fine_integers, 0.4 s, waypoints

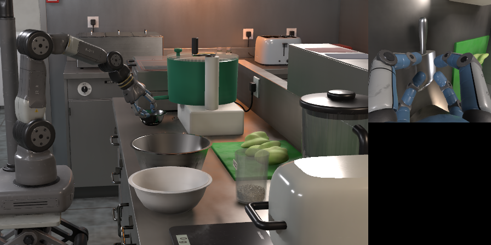R 401 172 1010, 58 16 -80, 62 -72 30, 28, tips 0 -24 120, 17 0 118, 0 17 118, -17 0 118. Camera 212 -1912 1456, 14 96 -23, 99 -15 0
40075,17200,101034,26734,11312,9727,2778,0,-2381,12016,1737,0,11849,0,1737,11849,-1738,0,11849

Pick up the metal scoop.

40942,19773,97240,26286,11407,8606,4864,0,-3101,12285,3120,0,12306,0,3120,12306,-3121,0,12306
